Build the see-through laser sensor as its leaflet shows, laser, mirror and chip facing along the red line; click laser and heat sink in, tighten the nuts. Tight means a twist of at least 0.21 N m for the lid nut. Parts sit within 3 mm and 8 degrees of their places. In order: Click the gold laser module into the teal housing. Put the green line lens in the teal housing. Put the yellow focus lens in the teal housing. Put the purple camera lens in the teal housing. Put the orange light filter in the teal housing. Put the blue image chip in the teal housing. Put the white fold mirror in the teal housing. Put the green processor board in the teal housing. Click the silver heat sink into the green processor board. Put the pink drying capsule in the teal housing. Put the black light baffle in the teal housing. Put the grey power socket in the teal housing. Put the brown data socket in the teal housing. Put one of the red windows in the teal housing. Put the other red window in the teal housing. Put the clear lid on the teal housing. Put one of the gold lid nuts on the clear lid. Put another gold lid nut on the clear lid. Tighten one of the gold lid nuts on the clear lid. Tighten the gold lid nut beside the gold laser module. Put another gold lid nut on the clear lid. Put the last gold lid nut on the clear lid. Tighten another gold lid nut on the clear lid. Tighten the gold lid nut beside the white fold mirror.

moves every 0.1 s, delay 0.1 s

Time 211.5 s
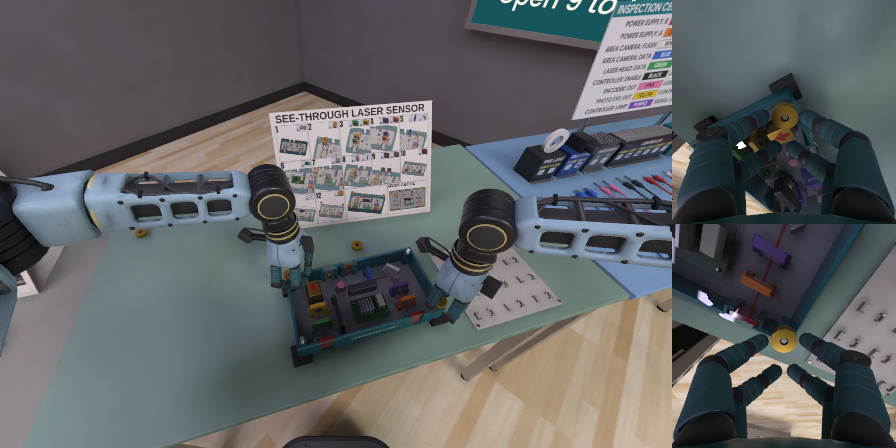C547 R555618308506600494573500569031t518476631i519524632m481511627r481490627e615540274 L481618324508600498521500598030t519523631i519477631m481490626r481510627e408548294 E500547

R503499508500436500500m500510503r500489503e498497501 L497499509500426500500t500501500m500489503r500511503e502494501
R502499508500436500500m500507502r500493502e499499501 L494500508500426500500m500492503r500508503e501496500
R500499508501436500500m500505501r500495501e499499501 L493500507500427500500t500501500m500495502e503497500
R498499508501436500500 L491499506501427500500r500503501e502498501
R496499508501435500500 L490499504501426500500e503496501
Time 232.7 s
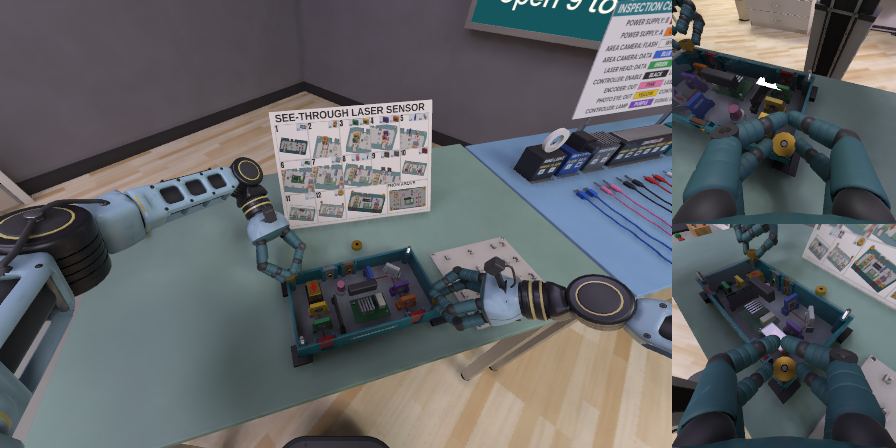C548 R551616312427558536544500590003t519487628i519506626m481520630r481481630e628555232 L477615324547557433418500443000t519511627i519495625m481481630r481519630e416562297 E500547

Rt500511495i500485492m500476489r500523489 Lt500495498i500506497m500518493r500482493
Rt500519492i500474486m500468484r500531484 Lt500483492i500523487m500530485r500470485
Rt500514493i500480488 Lt500483492i500525486m500531484r500469484
Rt500506498i500491495m500471486r500528486 Lt500491496i500515492
Rt500499500i500499500m500480491r500520492 Lt500498500i500504499m500525489r500475489
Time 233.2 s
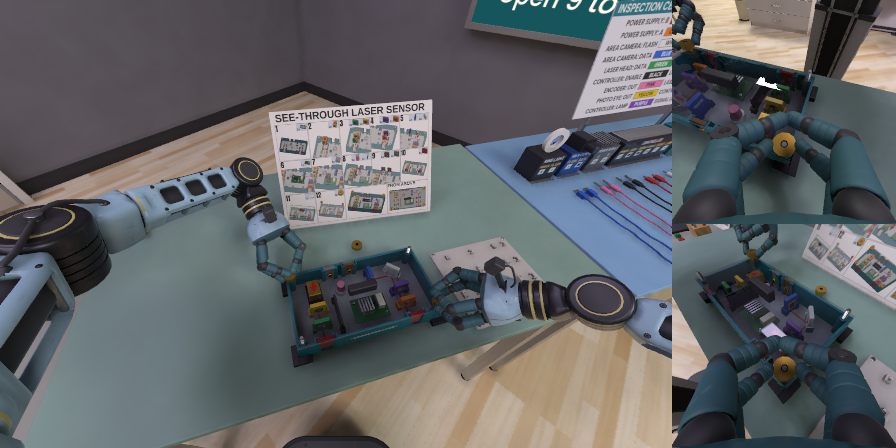C548 R551616312427558536544500590000t519492626i519502623m481519630r481482630e628555232 L477615324547557433418500443000t519508625i519497623m481482630r481519630e416562297 E500547

Rt500493503i500509504m500489497r500510497 Lt500504502i500495502m500516494r500484494
Rt500487504i500518506m500499500r500501500 Lt500510503i500487505m500506498r500494498
Rm500499500r500501500 Lt500510503i500486505m500504499r500496499
R499499499t500491502i500514504m500502500r500498500 L499499499t500510503i500486505m500500499r500499500
R499498499t500493501i500511502m500505500r500494500 L499498499t500510503i500486504m500495501r500505501
Rt500494501i500509501m500506500r500493500 Lt500508502i500488503m500493501r500507501
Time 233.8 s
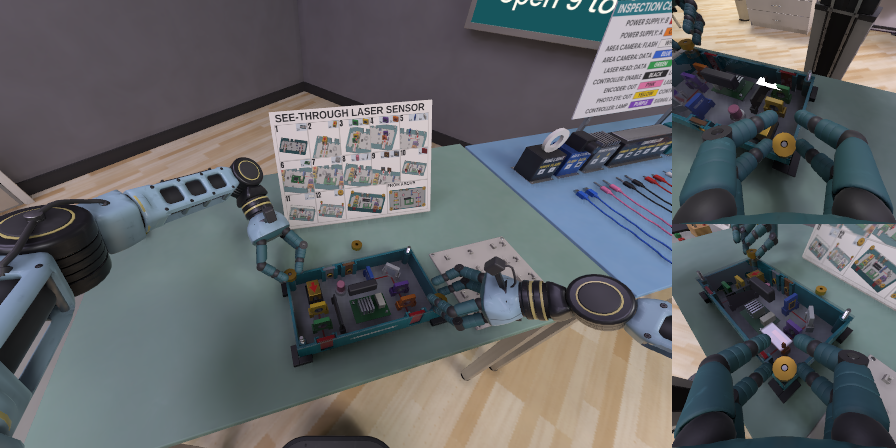C547 R551616312427558536544500590025t519478630i519519629m481521631r481480631e628555232 L477615324547557433418500443019t519520630i519484629m481480630r481520630e416562297 E500547

R499494499 L500494498i500492501m500493501r500507501e500495501
R500486499 L500486498t500502500m500496500r500504500e498491500
R499481499499500498500t500501500i500499500m500500501r500500501 L499481499503501501500t500499500i500500499m500499500r500501500e495486499
R499482498496500493500m500499500 L499482499508503504500i500501500r500499500
R498488498493500487500i500499501r500501500 L500488499513506508500m500501500
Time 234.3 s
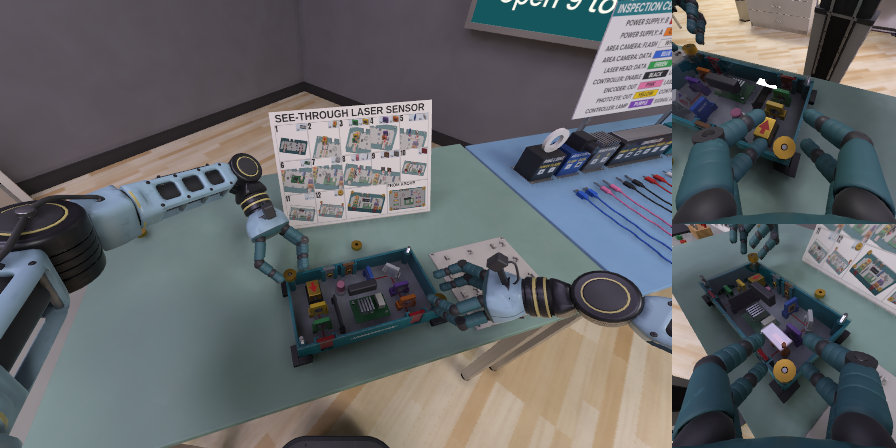C548 R551612312427558536544500590038t519473631i519527630m481527631r481473631e628554230 L477612324547558433418500443038t519527631i519473631m481473631r481527631e415560297 E500547

R498492499491500481500 L500492500518508512500
R498495499488503476500 L500494500523509514500
R498495499485510472500 L500495500527510515500
R498495499482519469500 L500496499531512515500e493467495
R497496500479527468500 L500496498534513516500
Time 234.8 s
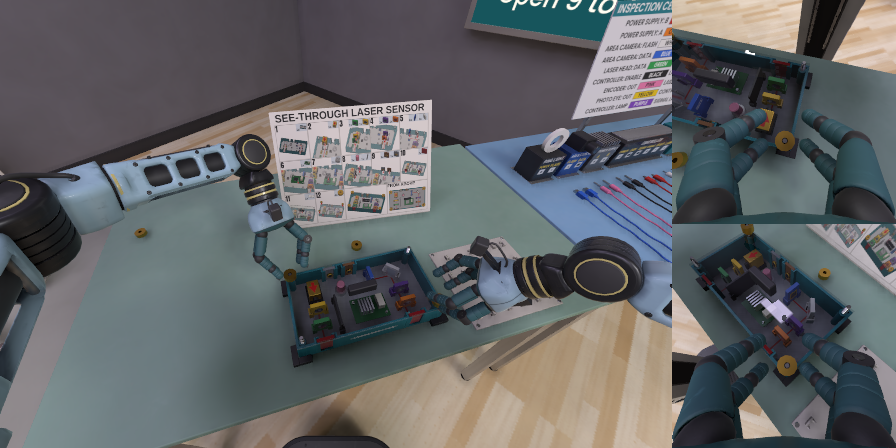C547 R550609311445579527546501589037t519474631i519527631m481526631r481474631e628553238 L477609325529580447412500452036t519526631i519474631m481474631r481526631e412551296 E500547

R497497501476533468500e478485581 L500497498537514515500e496476496
R497498501471538469500 L500498498539514515500e495469492
R498499501467541471500 L500500499540515513500
R498500500463544475500 L500500498541515512500
R498501499461545480500 L500501497542515510500
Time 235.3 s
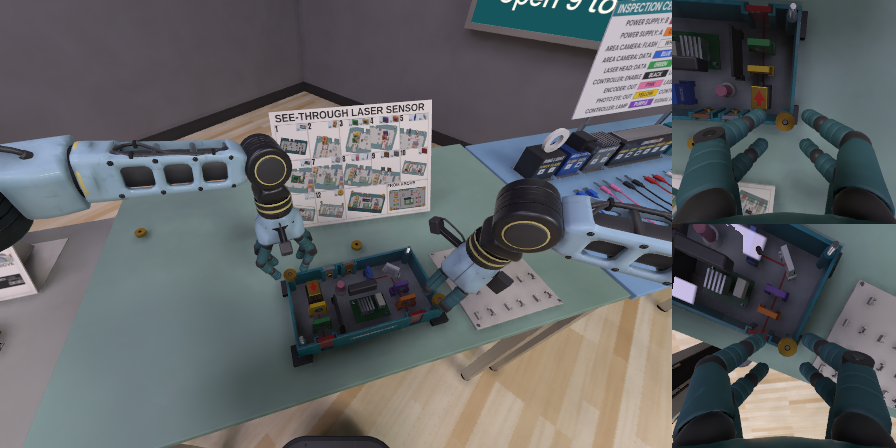C548 R551609311493600506581502559036t519474631i519526631m481526631r481474631e620548267 L477609326502600492405500470035t519526631i519474631m481474631r481526631e410538293 E500547

R498502499459546486500e465502542 L500502497542514508500
R499503500459546492500 L500503497540514506500
R501504500461545498500 L500504498538514504500
R502505500464542503500 L500505498536513503500
R503506500468539507500 L500505498533512501500
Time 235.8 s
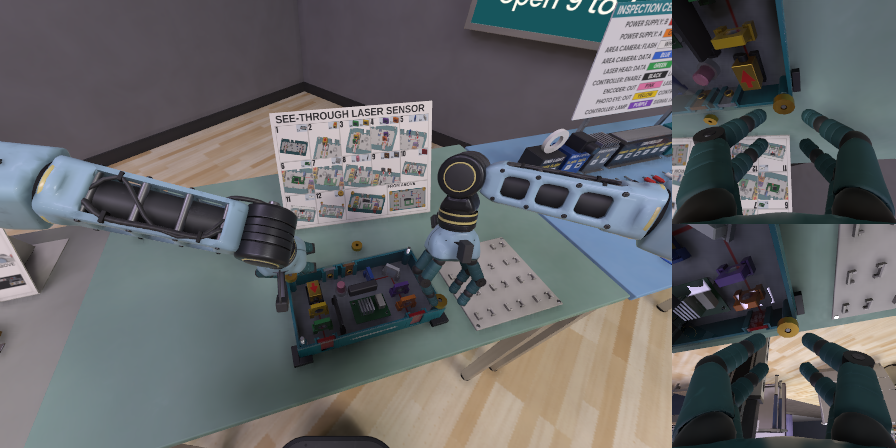C548 R551611310498587451600501496036t519474631i519526631m481526631r481474631e607550284 L476611327495587548400500490035t519526631i519474631m481474631r481526631e410531291 E500547

R503507499472535509500 L500506498530510500500e508511507
R502507499477530509500e505517494 L499506498525509499500e506516506
R502506499483523508500 L499506499520507499500e504518506
Le501515504
hold
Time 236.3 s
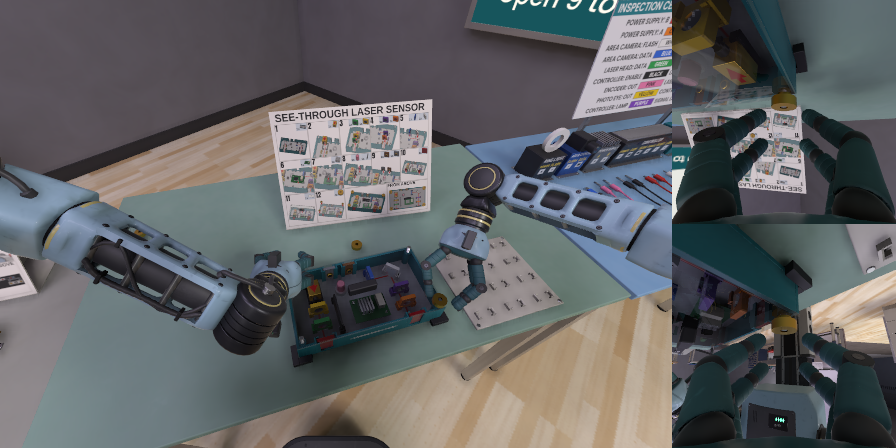C548 R551612310460561431586500450036t519474631i519526631m481526631r481474631e608556283 L476612327504561579400500505035t519526631i519474631m481474631r481526631e411535294 E500547

hold
hold
R499500499500500500500
hold
hold
R500504499i500499500 L500504499t500499500
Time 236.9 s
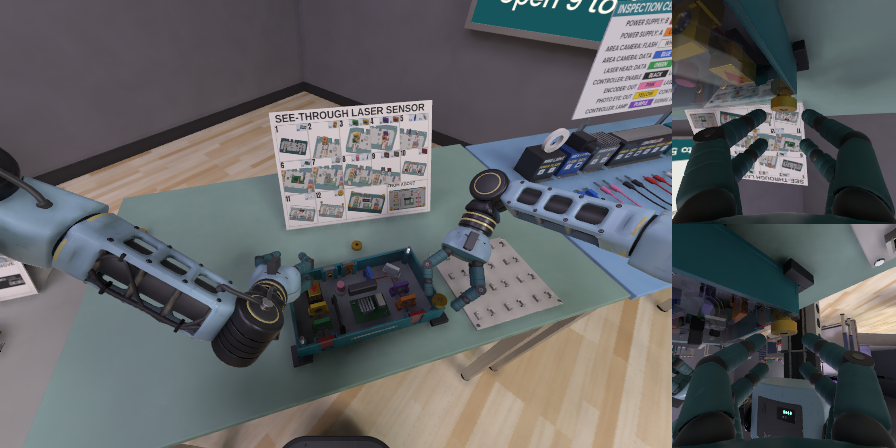C548 R551613310455558431584500445036t519474631i519526631m481526631r481474631e608557282 L476613327505558582400500506035t519526631i519474631m481474631r481526631e412538294 E500547

R500509498t500505499i500492498m500493499r500506499 L500509498t500495499i500507499m500507499r500493499e499513502
R500509499t500505500i500495500m500496500r500504500 L500509498t500495500i500505500m500505500r500495500e497517501
R500506499i500495500m500496500r500504500 L499506499t500495500i500505500m500505500r500495500e494517499
Rt500504501i500497501m500497501r500503501 Lt500499500i500502500m500502500r500498500
Rt500505499i500493498m500493498r500507498 Lt500490496i500514495m500514495r500486495
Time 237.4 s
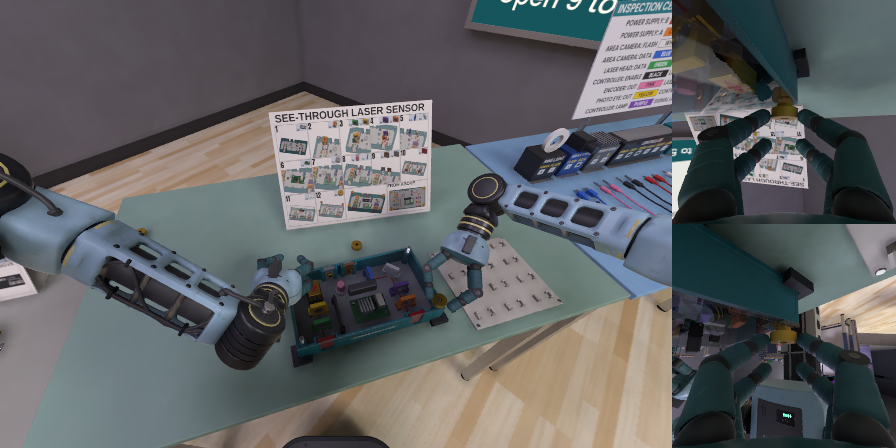C548 R551615310455557431584500445027t519478631i519521631m481521631r481478631e608558282 L477615327505558582400500506026t519521631i519479631m481479631r481521631e411542295 E500547

Rt500513495i500480492m500480492r500520493 Lt500484493i500524490m500523490r500477490
Rt500519491i500470485m500472486r500528486 Lt500484494i500525489m500522490r500477490
Rt500516494i500475489m500482492r500518492 Lm500514494r500486494
Rt500519492i500470485m500485492r500515492 Lt500480492i500531484m500516492r500485492
Rt500520491i500468483m500484491r500516491 Lt500479491i500533483m500517491r500483491
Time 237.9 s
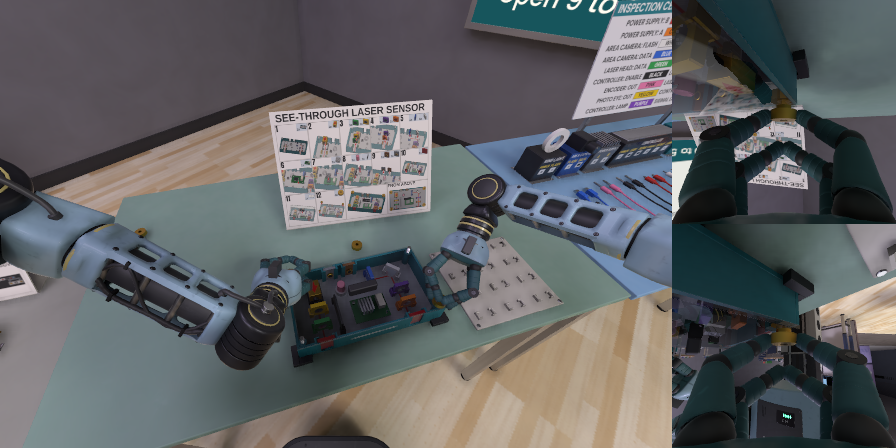C548 R551616310455557431584500445021t519481630i519518630m481505625r481494626e608558282 L477615327505558582400500506021t519518630i519481630m481494626r481505626e410543294 E500547

R500499499500504500500 L500499499500503500500t500478491i500534483m500518490r500482490
R500499499500510500500 L500500499500509500500i500534482r500482489e482503491
R500499499500515500500 L500500498500515500500e470508483
R500499499500518500500 L499500498500518500500e463510477
R500499499500519500500 L499499498500518500500e464510475
R500499499500518500500 L500499498500517500500e467510475
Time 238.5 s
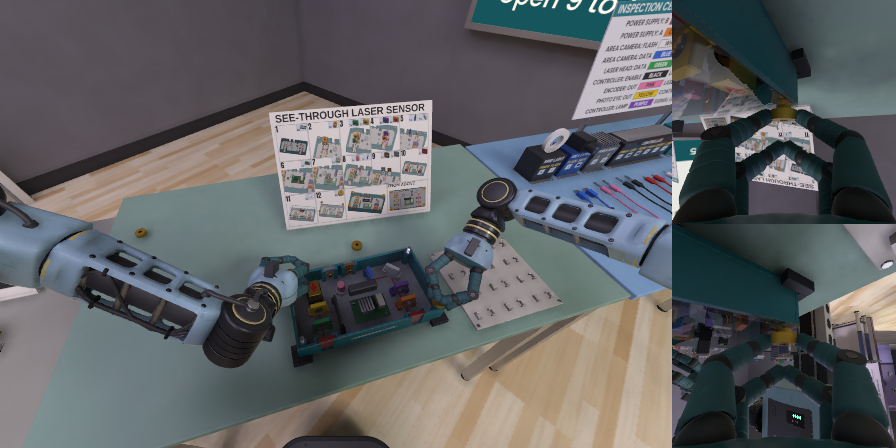C548 R551616310449557436578500437020t518481630i519518630m481505625r481494626e612558279 L477616327513558581401500516020t519518630i519481630m481495626r481505626e403545290 E500547

R500499499500517500500 L500500499501517500500e470510475
R500499499500516500500 L500500499501516499500e473511475
R500499499500515500500 L500500499500515499500e477510476
R500499499500514500500 L500500499500514500500
R500499499500513500500 L500499499500513500500e484504481
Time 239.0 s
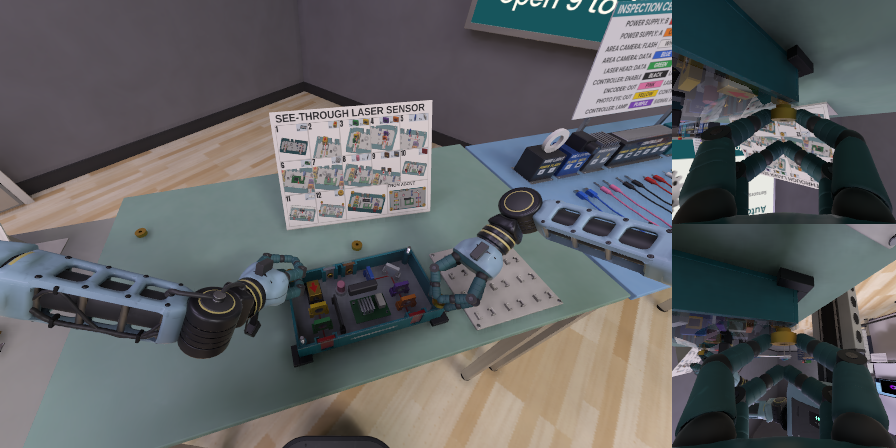C547 R551616310435558450560499420020t518481630i519518630m481505625r481494626e617558271 L477615327532557576408500539020t519518630i519481631m481495626r481505626e391549280 E500547

R500499499500512501500 L500499498500512500500
R500499499500511500500 L500499498500510499500e489505485
R500499499501510500500 L500499499500509499500
R500499500501509500500 L500500499500508500500
Lt499479491i500535480m500518489
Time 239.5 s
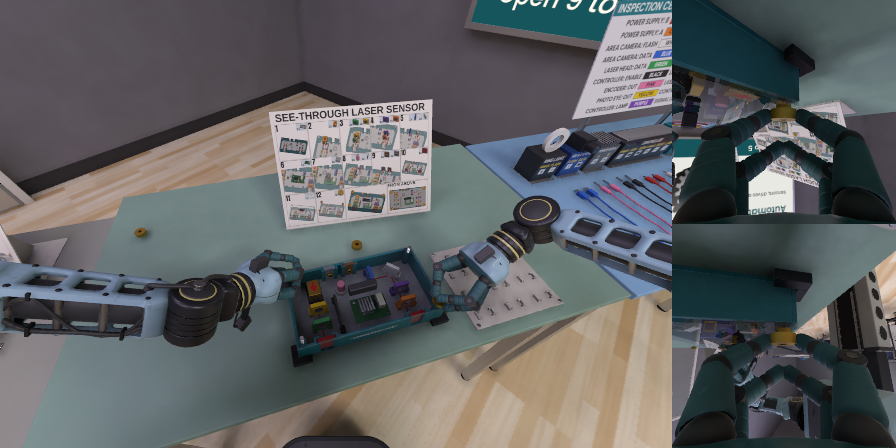C548 R551615310427557463545499411021t518481630i519518630m481505625r481494626e621557265 L477615327544557569416500554021t519518630i519481631m481495626r481505626e386550274 E500547

hold
hold
hold
L501499500
Rt500516493i500476489m500488493r500512493 Lt500484494i500527487m500514492r500486492
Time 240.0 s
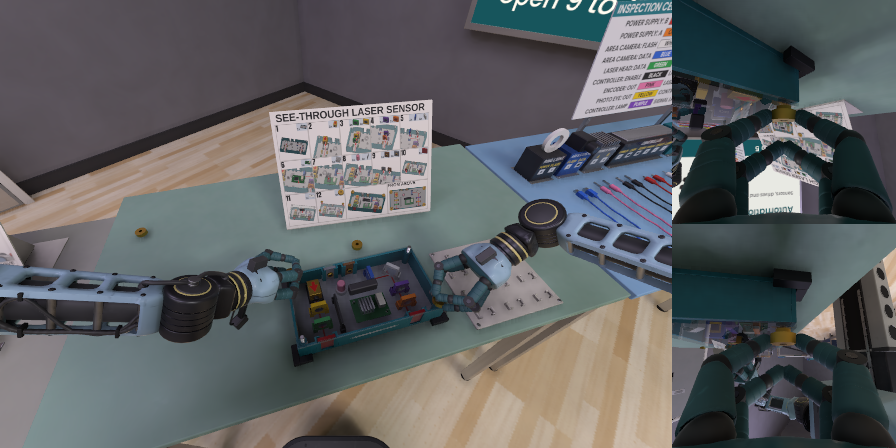C547 R551615311425558466541500409021t518481630i519518630m481505625r481494626e622557264 L477615327547558567419500558020t519518630i519481631m481495626r481505626e385550273 E500547

Rt500506498i500491497m500496498r500504498 Lt500494499i500510497m500505498r500495498e499506499
Rt500499500i500501500m500501500r500499500 Lt500501500i500499500m500499500r500501500
Rt500497500i500503500m500503500r500497500 Lt500503500i500497500m500497500r500503500
R499499499t500495500i500504500m500504500r500496500 Lt500504500i500495500m500495500r500505500
Lt500506500i500494500m500488502r500512502
Rt500499500 Lt499506500i500496500m500487503r500514503
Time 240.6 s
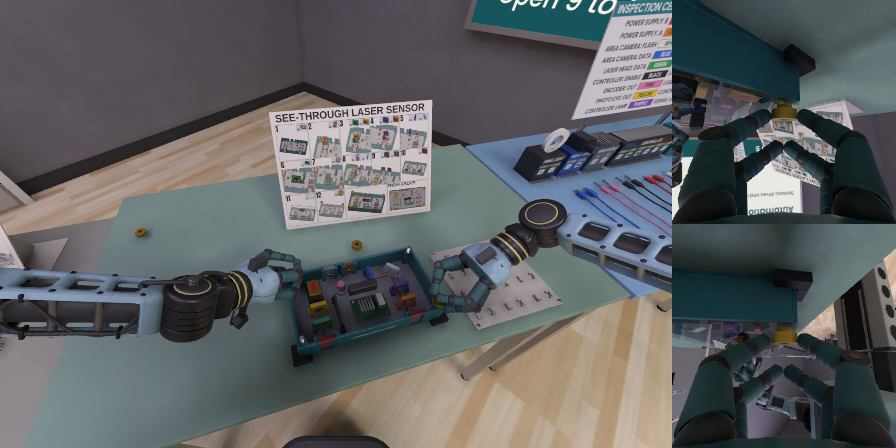C547 R551615311425557467541500409028t518477630i519522630m481508626r481491626e622557264 L477615327547558567419500558027t519522630i519478631m481491627r481508627e384551272 E500547

Rm500507502r500493502 Lt500502500i500499500m500488503r500512503
Rm500511504r500490504 Lm500492503r500508503
Rt501500501i500501501m500512504r500489504
R500499499500500499500t501499501m500509503r500491503 L500498500t500499501m500497501r500503501
R499494499502500494500i500501501m500506502e500500500 L500494501495500504500e503492504
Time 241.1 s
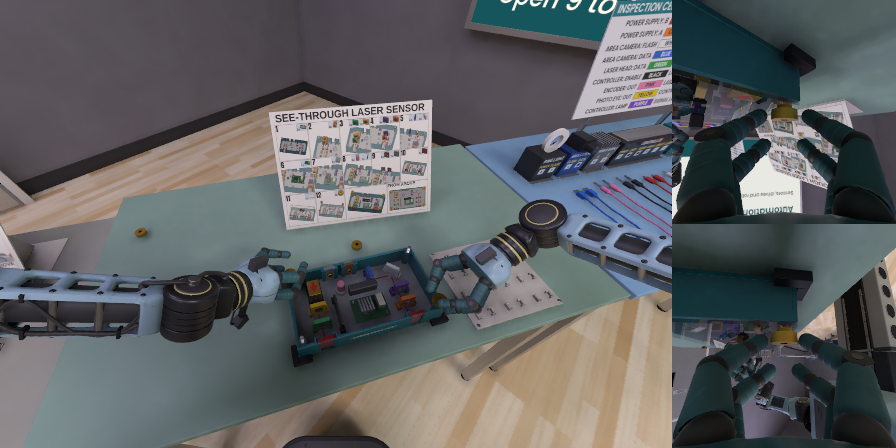C547 R550615311425557467541500409031t518476631i519524630m481518629r481481629e622557263 L477615327547558567419500558034t519526630i519475631m481477631r481523631e384551272 E500547

R496489498505499488500i500501500m500504501e501480501 L501489502489499508500e508483509
R495488497509497483500e497460506 L502488502484498511500e513476516
R495490496511495480500r500498501e489436515 L502491502481496512500e519472521
R497494497511494479500r500499500e481430518 L502494503479494512500
R500496499509495483500r500499500e481443514 L502495503478493513500
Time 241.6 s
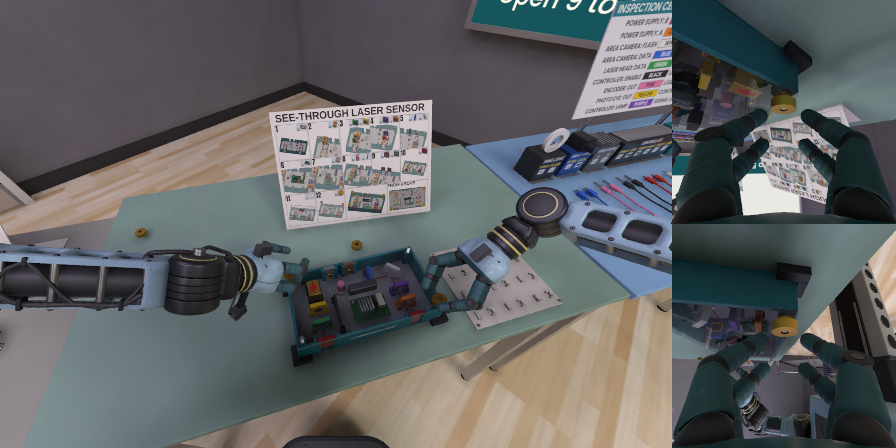C547 R549613310436571470543501410033t519475631i519525631m481524631r481476631e621547265 L478613328540571558417500556034t519525631i519475631m481475631r481525631e387545276 E500547

R503498500505497489500 L502495502483494510500
hold
hold
hold
hold
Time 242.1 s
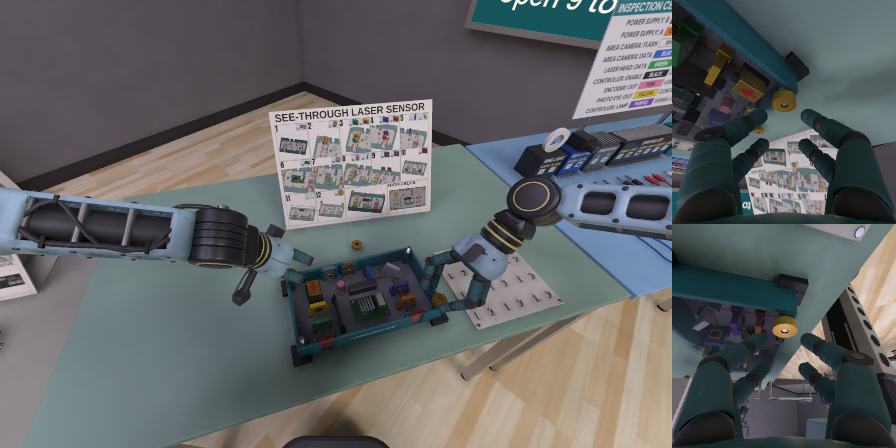C548 R549612310449582473547501412033t519475631i519525631m481524631r481475631e616533268 L478611328527586544414501550034t519525631i519475631m481475631r481525631e395537282 E500547

hold
R500499499498493503500e498507507 L499500498504498499500
R501499499496485506500e496516514 L499501498509496497500
R502500500493476510500e491526524 L498502497514493494500
R502501501490470512500e485531531 L497503497517492491500
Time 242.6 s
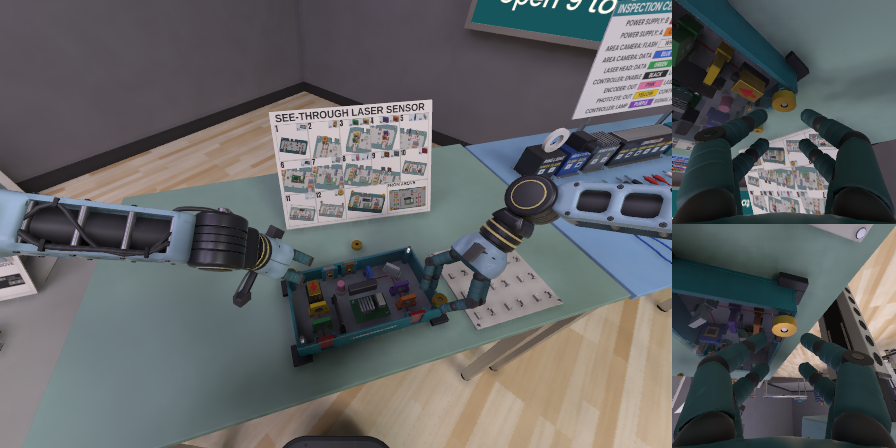C547 R550612310449580468553500415033t519475631i519525631m481525631r481475631e616534270 L478611328526584547413500549034t519525631i519475631m481475631r481525631e395537282 E500547

R501503501488467513500e478537537 L497504496519491490500
R501504500486467512500 L497505496520491490500
R500505499487470510500 L498505496519492491500
R500505499489475508500 L499505496516493493500
R500506499493483505500 L500506497511496495500
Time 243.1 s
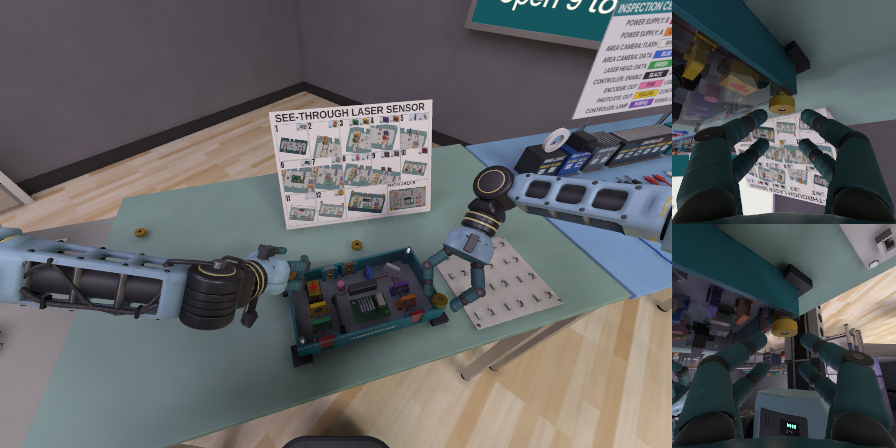C548 R551613310458564435584500446034t519475631i519525631m481525631r481475631e607547283 L477613328528566570407500538034t519525631i519475631m481475631r481525631e391548280 E500547

R500507499496491502500 L500507497
R500506499 L500506498
R500504498t500506500i500495500m500496500r500505500 L500504498501500500500t500494500i500505500m500505500r500495500
hold
Rm500496500r500505500 Li500505500m500505500r500495500
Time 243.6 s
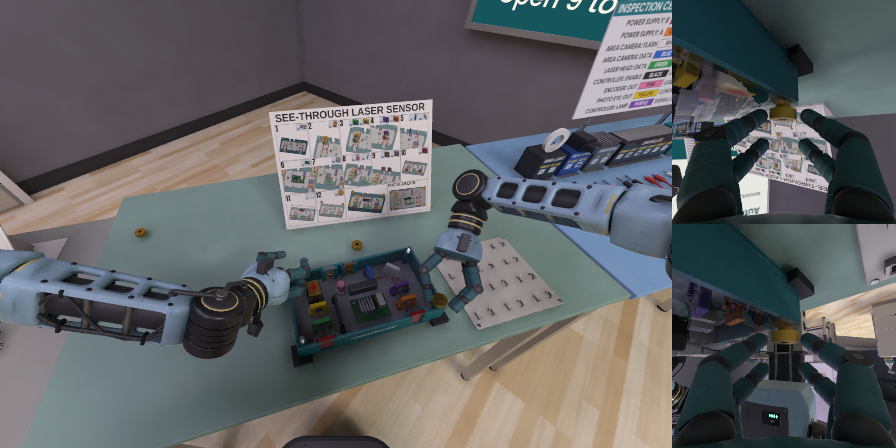C548 R551615310466557425591500459031t519476631i519524631m481524631r481476631e601550289 L477615327528558577406500535031t519524631i519476631m481476631r481524631e391553280 E500547

R500500499t500502499i500499500m500499500r500501500 Lt500497499i500504499m500504499r500496499
Rt500507497i500490497m500491497r500509497 Lt500492497i500512496m500511496r500489496
Rt500513495i500482493m500483494r500517493 Lt500487495i500519493m500517493r500483493
Rt500514495i500479492m500481493r500519492 Lt500489496i500518494m500514495r500486495
Ri500479492 Lm500507498r500493498
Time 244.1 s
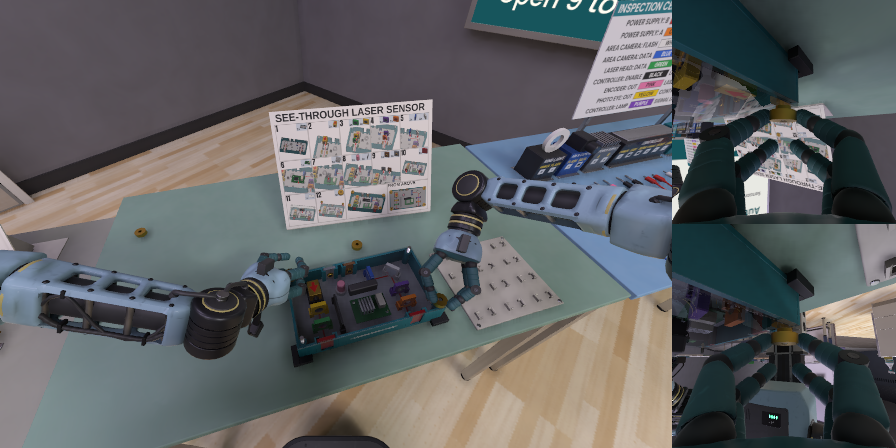C548 R551615309467558425591500459022t519482630i519520631m481514628r481487629e601550289 L477615328528557577406500535022t519518631i519480631m481489628r481511628e391553281 E500547

Rt500512496i500482494m500496499r500504499 Lt500491498i500514496m500500501r500500501
Rt500509497i500486495m500501501r500499501 Lt500494498i500511497m500496502r500504502
Rt500510497i500484494m500499500r500501500 Lt500492498i500513496m500499501r500501501
Rt500517493i500473488m500488494r500512494 Lt500485494i500524490m500509495r500491495
Rt500522490i500467483m500482489r500519489 Lt500478490i500534482m500521488r500479488
Ri500466482m500482489 Lt500478489i500534481m500519488r500481488
Rt500523490i500466482m500482489r500518489 L500499499500501500500t500477490i500535481m500519489r500481489
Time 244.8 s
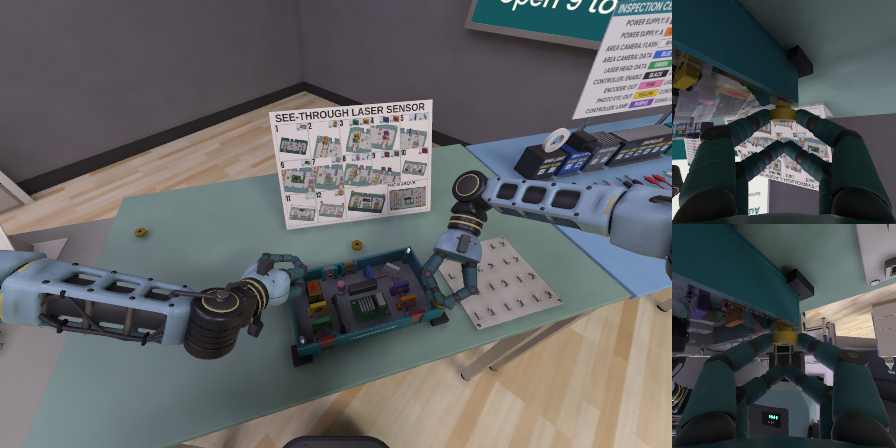C548 R551615309467558425591500459021t519482630i519519631m481506626r481495626e601550289 L477615328528558577406500535021t519518631i519480631m481494626r481506626e391553281 E500547

R500499500500505500500 L500499499500505500500
R500499500500509500500 L500499499500510500500
R500499499500512500500 L500499499500513500500
R500499499501512500500 L500499499500514500500e487501482
R500499499501511500500 L500499498500512500500
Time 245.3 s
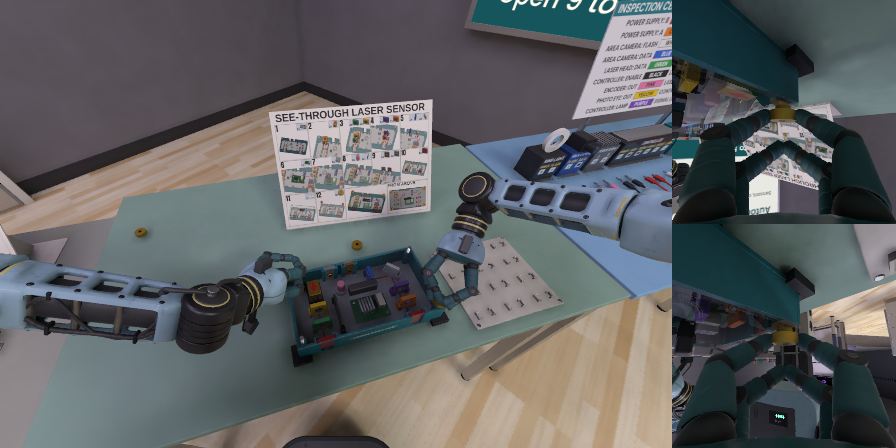C548 R551615310460558429587500451020t519483630i519519630m481506626r481495626e603550287 L477615328536558573410500544020t519517630i519480631m481495626r481505626e389552278 E500547

R500499499500509500500 L500499498500510500500
R500499499500506500500 L500499498500507500500
Li500537480
hold
hold
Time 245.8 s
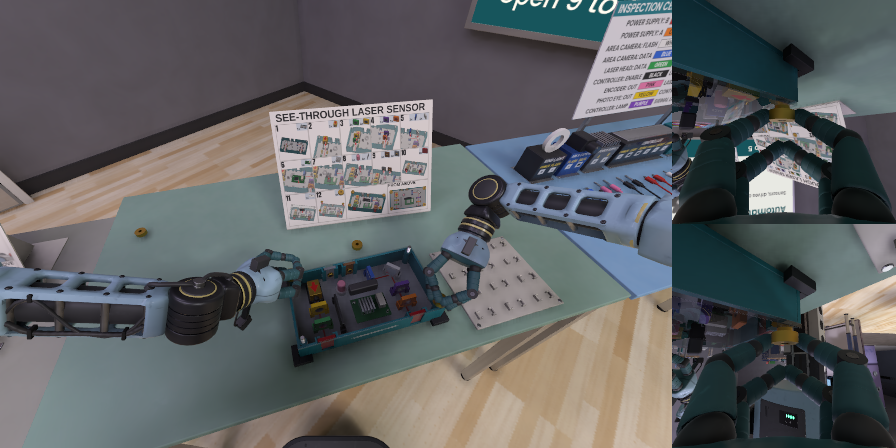C547 R551615309454558433582500443020t519483630i519519630m481506626r481495626e607550284 L477615327543558569415500553020t520516630i519479631m481495626r481505626e386552273 E500547

hold
Rt500512496i500481493m500490495r500509495 Lt499489496i500520492m500510495r500490495
Rt500501500i500501500m500499500r500499500 L501499499t500499500i500500499m500501500r500501500
Rt500498500i500502500m500502500r500498500 Lt500502500i500498500m500498500r500502500
R501499500t500496500i500504500m500504500r500496500 Lt500504500i500496500m500496500r500504500
Rt500493500i500506500m500510502r500490502 Lt500507500i500494500m500489502r500510502
Rt500493500i500506500m500513503r500487503 Lt499508500i500496499m500486503r500513503
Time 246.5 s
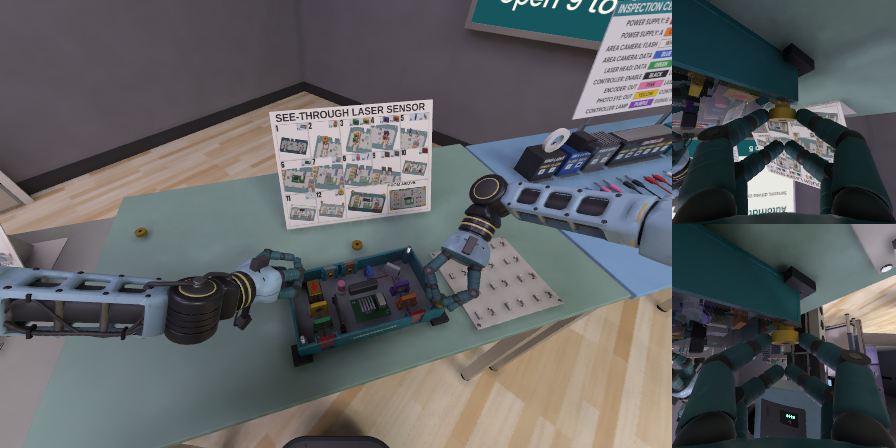C547 R551615310453558433582500443027t519479631i519523631m481509627r481492626e607550284 L477615327544558569416500554028t520520630i519476632m481492627r481509627e385552273 E500547

Rt500497500i500502500m500512503r500487504 Lt499504500i500500499m500487503r500512503
Ri500499500m500509502r500491503 Lm500491502r500509502
Rm500506502r500494502 Lt500499501
Li500501500m500497501r500504501
R500497499 L500497499m500498501
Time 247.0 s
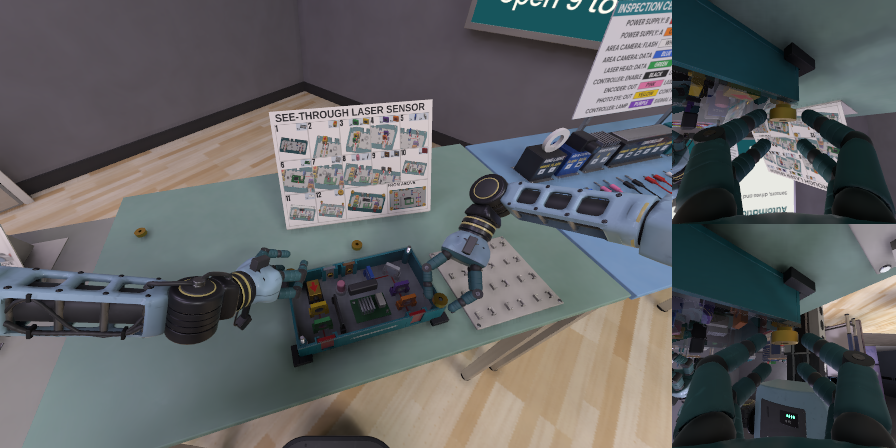C547 R551615310453558433582500443035t519475631i519526631m481523630r481478631e607550284 L477615327544558569416500554035t519526631i519474631m481477630r481523630e385552273 E500547

R500492499r500498500 L500492499
R500490499503496499500m500501500 L500490499498499501500
R500491498507487496500 L500491500494498504500
R500493498513476494500 L501494501488496508500
R500495497519466492500 L501496503482494511500
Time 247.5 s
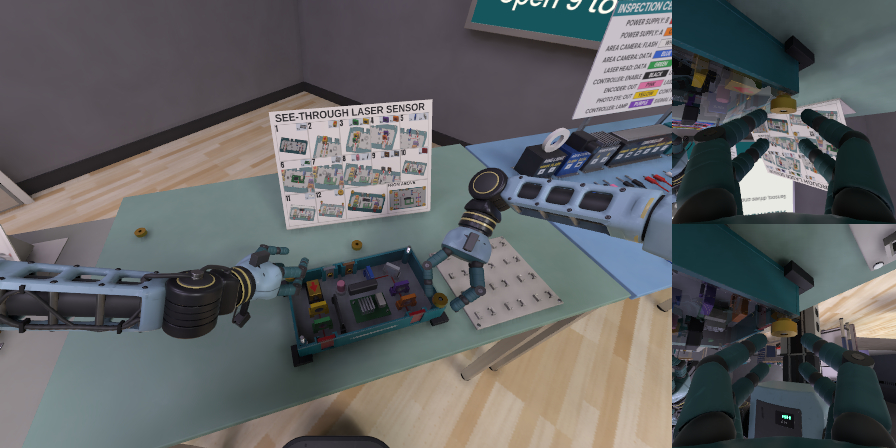C547 R551613310457560433584500446034t519475631i519525631m481525631r481475631e607549284 L477613327543560568415500553034t519525631i519475631m481475631r481525631e385550273 E500547

R501496496524459492500t500505500i500495500m500495500r500504500 L501497504478493513500t500495500i500505500m500505500r500495500
R501497495529454494500 L501497503475492514500
R502498494531452497500r500504500e498475497 L502497503472491515500t500498500i500501500m500502500r500499500
R503498494532451502500t500505499i500492498m500492498r500508498 L503497503471491514500t500494498i500508498m500509498r500492498
R504499494531453506500t500501500i500499500m500499500r500502500 L504498503471492513500t500499500i500501500m500501500r500499500
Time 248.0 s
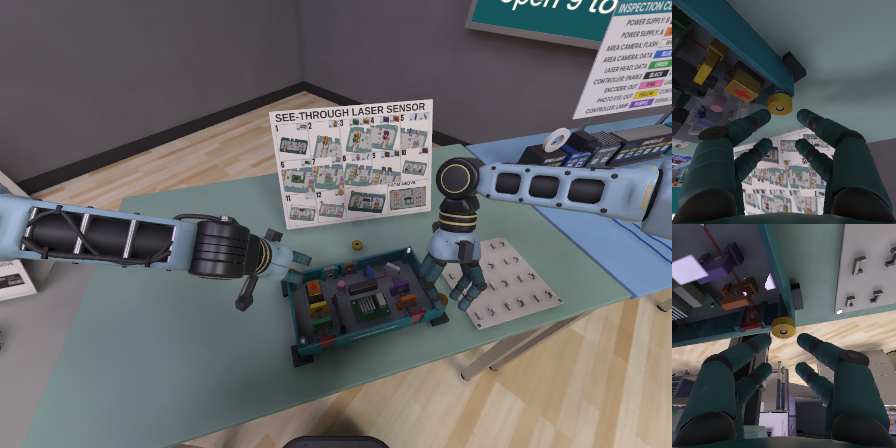C548 R553612308503586450600501507024t519480631i519521631m481520631r481479631e604541286 L477613329522586546410500543026t519521631i519478631m481479631r481521631e395538283 E500547

R504500494529457509500t500499500 L503499503472493512500
R504500494525466510500r500498501 L503500503475494510500
R503501495520477510500 L503501502478496508500e528499517
R502501496514487508500 L502501501484498506500
R501501497508494505500
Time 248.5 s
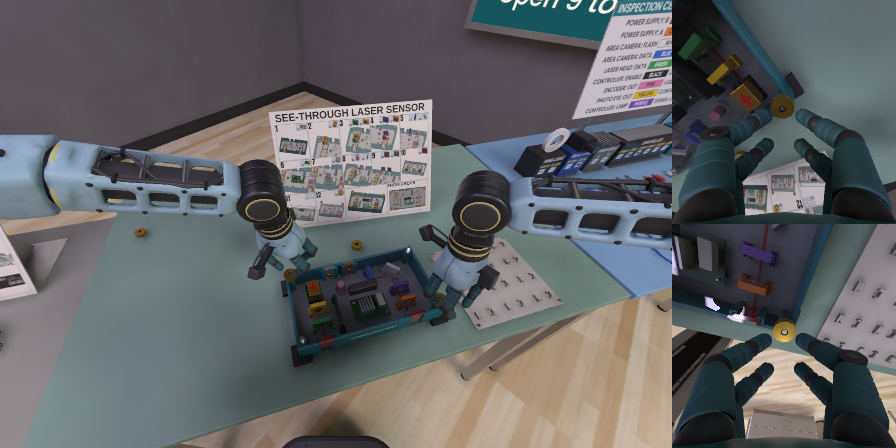C547 R554613308508599489583500556024t519480631i519520631m481519631r481480631e612538277 L478613330505599513406500535023t519520631i519480631m481481631r481520631e408533291 E500547

hold
hold
hold
hold
R500503500500499500500m500499500 L500504499500500500500t500499500m500501500
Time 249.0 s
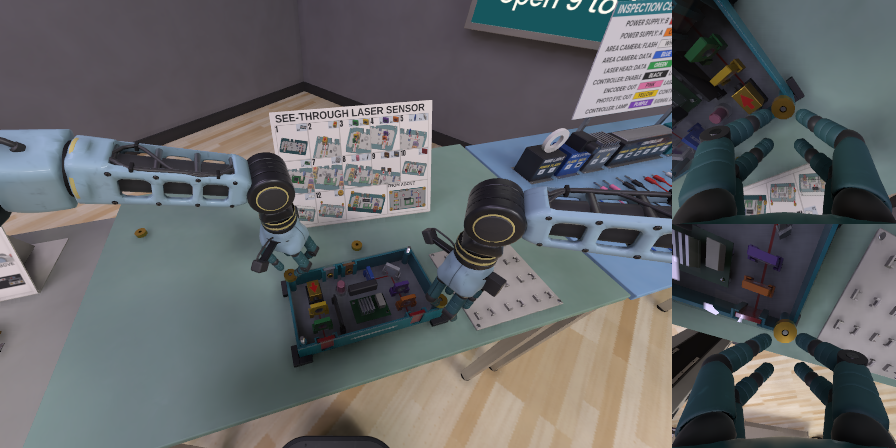C548 R555613307505600494581500558024t519480631i519520631m481519631r481480631e615539273 L478613330503600508406500535023t519520631i519480631m481481631r481520631e412533293 E500547

R501507500500498500500t500504499i500493498m500493498r500507498 L500508499t500495499i500505499m500506499r500495499
R500509500t500502500i500498500m500499500r500502500 L500510499t500499500i500502500m500501500r500498500
R500508500t500505499i500492498m500492498r500508498 L500508499t500495498i500506498m500506498r500494498
R500506500t500503501i500499501m500499501r500501501 L500506499t500498500i500503500m500502500r500498500
R500505499t500506498i500490497m500490497r500510497 L500506499t500495498i500507498m500508497r500493498
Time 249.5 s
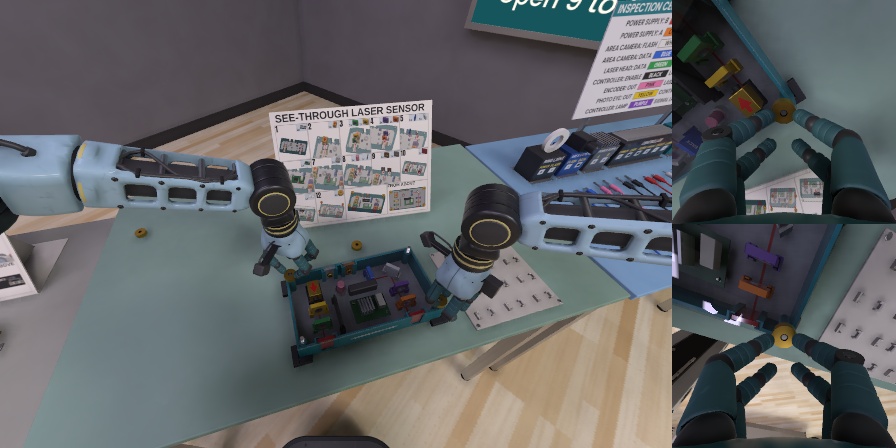C548 R555616308505600494580500560017t519483630i519516630m481516630r481484630e615540273 L478616330503600508406500535017t519517631i519483630m481484631r481517630e412534294 E500547

R500506499t500507497i500489496m500490496r500510496 L499506499t500495498i500507498m500507498
R500507499t500508497i500486496m500488496r500511496 L499507499m500505498
R499508499t500506498i500487496m500492497r500508497 L499508499t500495499i500507498m500503499r500497499
R499508499t500507498i500486495m500493497r500507497 L499509499t500494499i500508498m500503499r500496499
Rt500508497i500485494m500492496r500508496 Lt500493499i500509498m500504499r500496499
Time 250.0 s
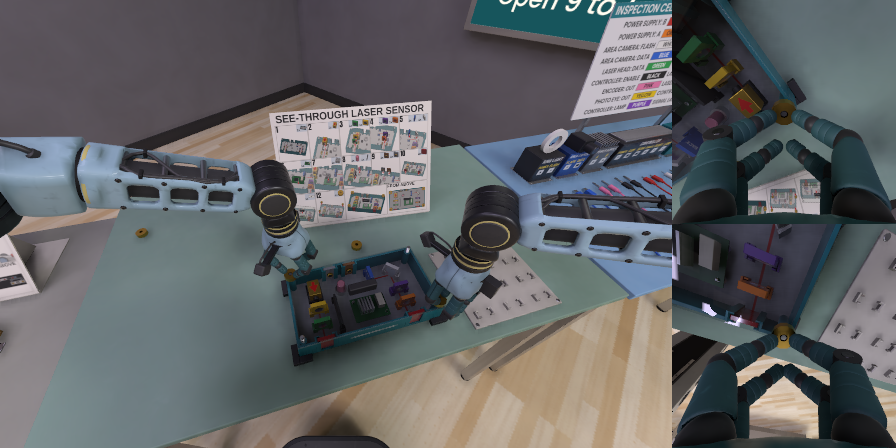C547 R555617309505600495580499560010t519487629i519513629m481506628r481493628e615540274 L478617331503600508406500535014t519515630i519485629m481492628r481510628e412535295 E500547

Rt500509497i500484494m500491495r500509496 Lt500493498i500510497m500505498r500495498
Rt500510497i500483493m500490495r500510495 Lt500492498i500510497m500505498r500495498
Rt500510496i500481492m500489494r500511494 Lt500493498i500511496m500506497r500494497
Rt500511496i500480492m500488494r500512494 Lt500492498i500512496m500506497r500494497
Rt500512495i500479491m500487493r500513493 Lt500491497i500513495m500507496r500493496
Rt500513495i500478490m500486492r500514492 Lt500490497i500515495m500508496r500492496
Ri500477489m500485491r500515491 Lt500489496i500516493m500509495r500491495
R500510499t500514494i500476488m500484491r500516491 L499510500i500517493m500510495r500490495
R500512499 L499512500t500488495i500518492m500511494r500489494
R499513499498503500500t500512495i500478490m500486492r500514493 L500513500500504499500t500487495i500519492m500512494r500488494
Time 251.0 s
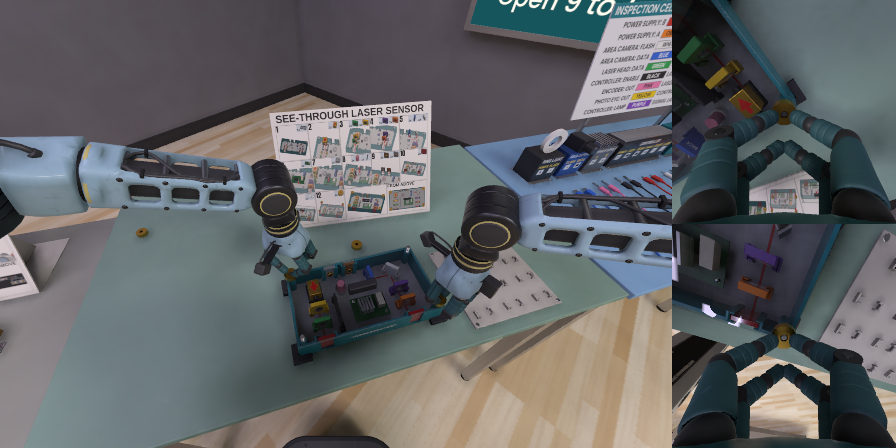C547 R555617309505600496580499560010t519487629i519513629m481505627r481494627e615540275 L478617331502600508406500535010t518513629i519487629m481495627r481506627e413535295 E500547

R498513499497509500500i500479491m500488493r500512493 L501513499500511500500t500486495i500520491m500513493r500487493
R498513499497514500500t500511496i500480492m500488494r500512494 L501513499500516500500i500521491r500486493
R498512498497516499500m500489494 L502513499500519500500i500520491r500487493
R498512498497515499500 L501513499500518499500
R498512498496513499500 L501513499500515499500
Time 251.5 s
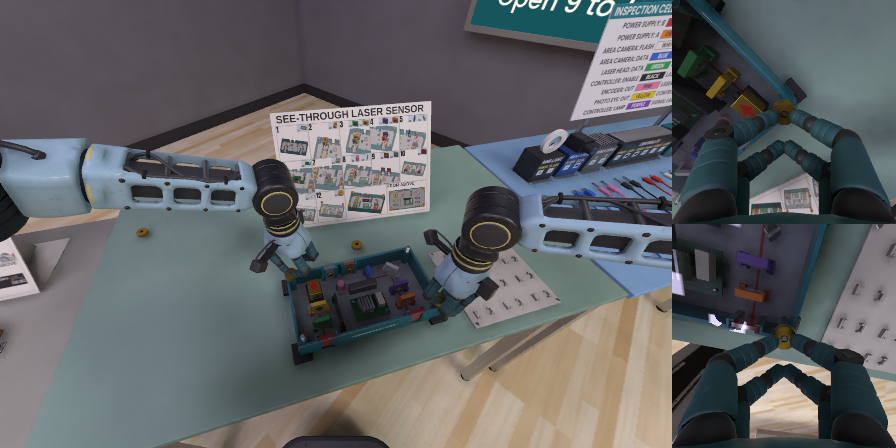C547 R554617309503600496588499548010t517487629i519514629m481505627r481494627e615541275 L479617331503600507413499550010t519513629i519487629m481495627r481506627e413536296 E500547

R499512498496510500500 L500513499501511499500
hold
hold
Rt502510496i500480492r500511494
hold
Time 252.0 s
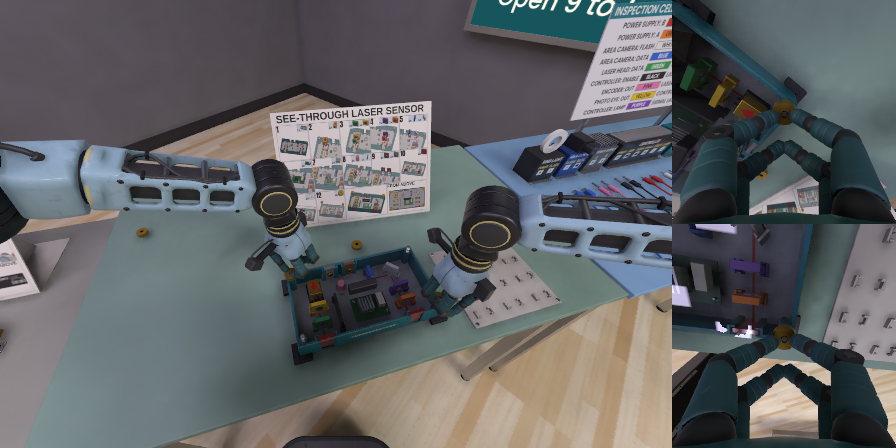C547 R554617309503600495592499540010t517487629i519514629m481505627r481494627e615541275 L479617331504600507419499559010t520513629i519487629m481495627r481506627e412537296 E500547

hold
R501507499497495499500r500512494e497498504 L499509500500496499500e501499500
R502502499497490499500t501511496 L498503501500491499500t499487495i500519492m500511494r500488494
R502496499497489499500t501507498i500485495m500494497r500506497 L498498501500489499500t499491497i500514495m500506497r500494497
R501491499497491499500t501497501i500499500m500507502r500493502 L498491501501491499500t499502500i500501500m500492502r500507502
R500484499t500489502i500510502m500518504r500483504 L499485500t500510502i500490502m500482504r500517504
R501479498499496500500t500488502i500513502m500518504r500483504 L497479500501497500500m500484504r500515504
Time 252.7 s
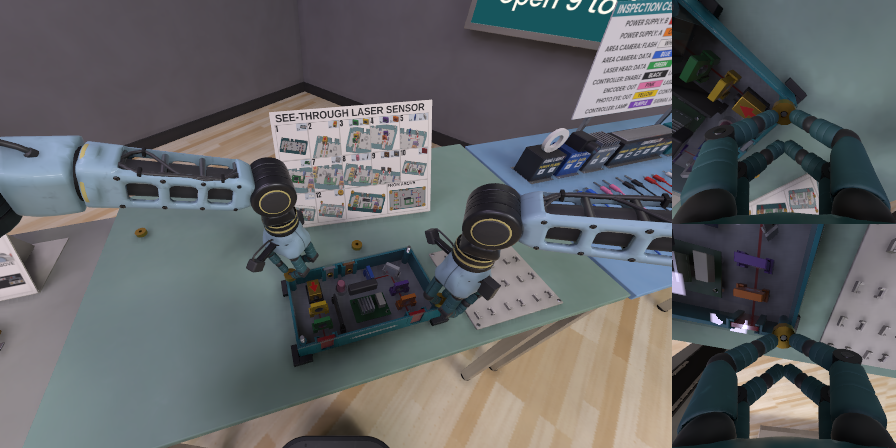C547 R554615308504600493587500549010t519486629i519513629m481507628r481493628e615540273 L479616330504600506413500550010t519513629i519487629m481494627r481507627e412535294 E500547

R508475495500492500500t500492501i500511502m500513502r500487502 L488478501501498500500t500513502i500486502m500483503r500516503
R518473493501484501500 L477479506501497500500t500508500m500490501r500510501
R533474490501470501500 L462485512502493499500
R545478487502456502500 L450491517503488499500t500501500e469500479
R552484485502445502500 L440498520504483499500i500499500e467503476
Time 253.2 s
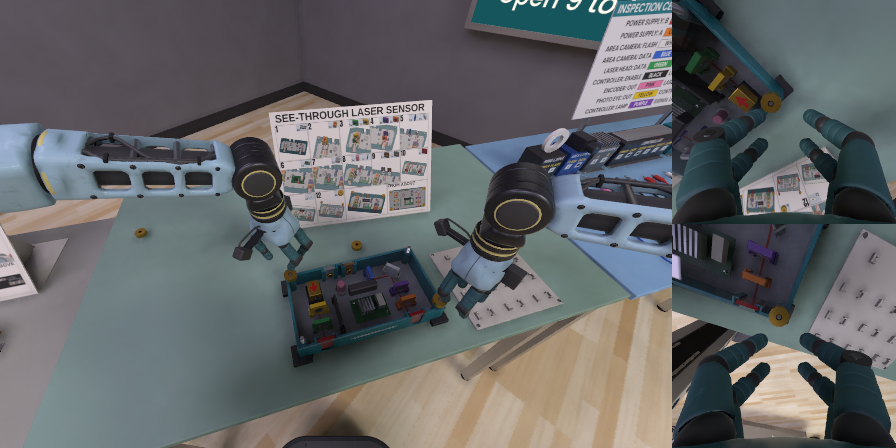C548 R559606306504600495577500563032t519476631i519524631m481524631r481476631e619539266 L473608332504600509411500546039t519528631i519473631m481473631r481527631e406532290 E500547

R555490484502439502500 L436501521505480499500e468505475
R557495484501437502500 L434503521505477499500e470507475
R557500484500438502500 L434505522506476499500
R553505485500445502500 L434506522507474499500
R548510486499454502500 L434507522507473500500
